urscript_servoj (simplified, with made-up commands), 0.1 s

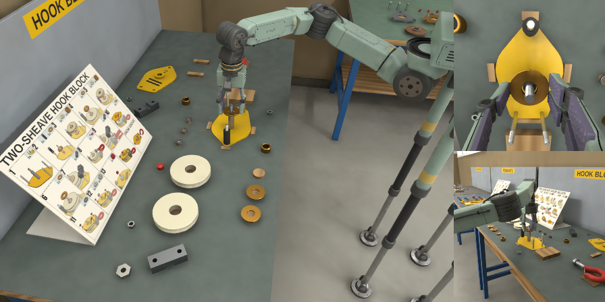R joints 19 106 -87 82 -75 95 -39, 751 230 931, 0 0 -100, 97 24 0, 52. Torso joints 618. Base. Camera 389 1082 1603, 30 -67 -68, -92 -40 0
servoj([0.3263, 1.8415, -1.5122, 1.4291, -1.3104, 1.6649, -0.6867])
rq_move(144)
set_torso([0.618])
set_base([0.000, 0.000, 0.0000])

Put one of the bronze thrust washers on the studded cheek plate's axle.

servoj([0.3295, 1.8338, -1.5183, 1.4358, -1.3170, 1.6564, -0.6853])
rq_move(173)
